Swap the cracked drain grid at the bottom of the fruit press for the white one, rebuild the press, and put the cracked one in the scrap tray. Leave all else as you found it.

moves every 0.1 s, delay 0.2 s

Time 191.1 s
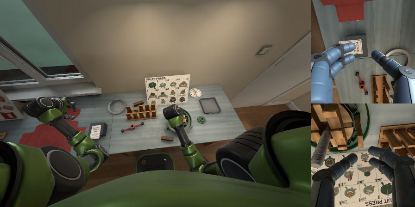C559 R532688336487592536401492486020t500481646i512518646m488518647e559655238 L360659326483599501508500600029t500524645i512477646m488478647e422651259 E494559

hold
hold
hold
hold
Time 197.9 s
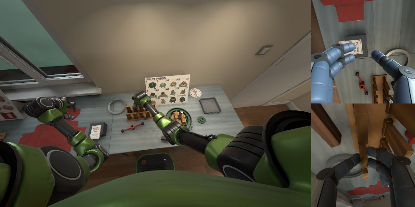C559 R452709368464593488514493401006t500489645i512512646m488512646e525643288 L361659325483599501508500600029t500524645i512477646m488478647e422651258 E494559

hold
Rt500509496i500491496m500491496
R501500499t500499500i500499500m500499500
Rt500498500i500501500m500501500
Rt500498500i500503500m500503500
R502499499t500497500i500504500m500504500
R502495500t500497500i500504500m500504500 L501498499
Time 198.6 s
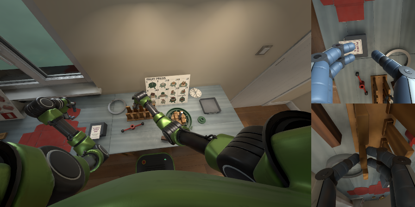C559 R452709368464593488514493401011t500486645i512514647m488514647e525643288 L361659326483599501508500600029t500524645i512477646m488478647e422651258 E494559

R502485500t500497500
R502473500t500497500
R504460498500500499500
R507453497500500498500
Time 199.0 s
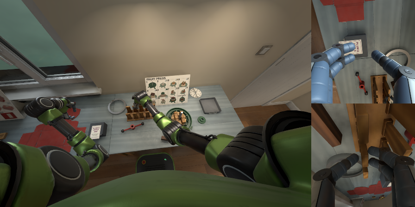C559 R452706368464593488514493401018t500483645i512517647m488517647e526643287 L361658325483599501508500600029t500524645i512477646m488478647e422651258 E494559

R507461497
R505476497500500498500
R503490498
hold
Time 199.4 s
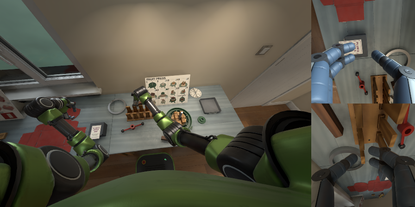C559 R454694367466593488513493401019t500482645i512518647m488517647e527644286 L361658326483599501508500600029t500524645i512477646m488478647e422651259 E494559

hold
hold
R514498495501501496500t500495500i500504500m500505500
R528497490502502492500t500487500i500513500m500513500
R545496485503503486500t500479500i500521500m500521500
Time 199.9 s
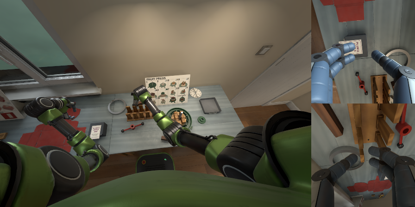C559 R454693367467594488513492401019t500481645i512518647m488518647e527644286 L361658326483599501508500600029t500524645i512477646m488478647e422651258 E494559

R557496481503504481500t500475500i500526500m500526500
R564495479503505478500t500473500i500528500m500528500
R567494477503505477500t500472500i500527500m500528500
R568494476503505477500t500477500i500525499m500525499
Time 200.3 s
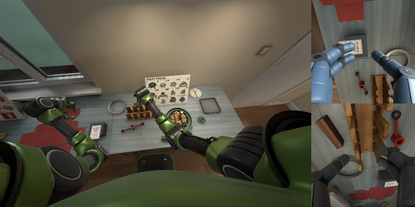C559 R468692363480598492509494401064t500459646i512540647m488540647e532648279 L361658325483599501508500600029t500524645i512477646m488478647e422651259 E494559

R568494475503505476500t500485500i500518499m500517499
R568494475502505476500t500491499
R568494475502504476500t500495500
R569494475501504476500i500501500
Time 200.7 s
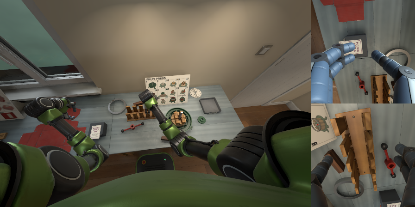C559 R489691356504600496502496400119t500432646i512568647m488568647e538652271 L361658326483599501508500600029t500524645i512477646m488478647e422651259 E494559

R569495476501504475500t500499500
R569494477501504475500
R569494479501504475500
R569495479501503476500
